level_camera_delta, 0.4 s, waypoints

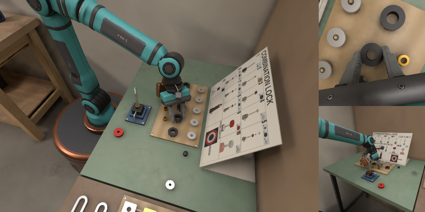R 78 629 454, 15 91 -39, -93 -1 -36, 37. Camera 655, 0 78 63, 100 0 0

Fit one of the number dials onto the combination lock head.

R487423503500517500492
